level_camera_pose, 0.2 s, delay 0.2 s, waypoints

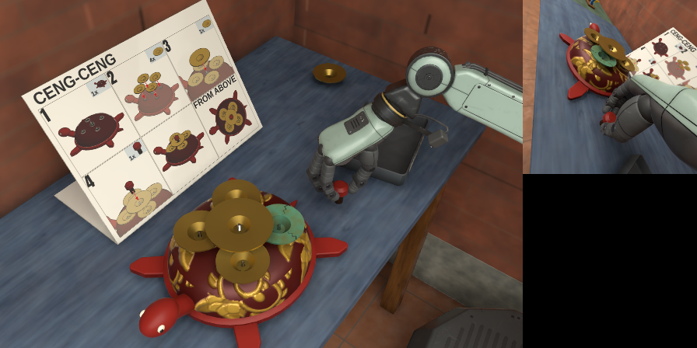R 151 686 638, 0 100 -1, -99 0 -16, 22, tips 18 35 148, 31 72 149, 8 80 151, -14 51 68. Camera 741, 0 71 70, 100 0 0
R538671410500600499401500484022t500500500i500500500m500500500r500500500

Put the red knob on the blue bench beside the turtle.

R537675410500600500401500484021t499500500i500501500m500501500r500499501
